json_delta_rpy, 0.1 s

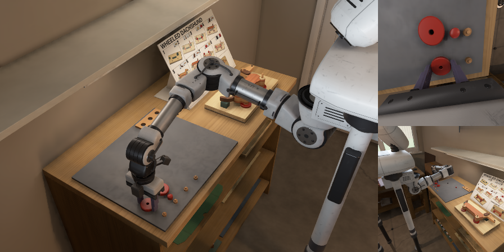R 610 353 24, 0 0 -100, -100 1 0, 47. Base. Camera 88 900 956, 42 -64 -64, -84 -54 -1

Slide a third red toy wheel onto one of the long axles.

{"arm": {"position": {"x": 0.0, "y": 0.0, "z": 2.5}, "grip": 0.33}}
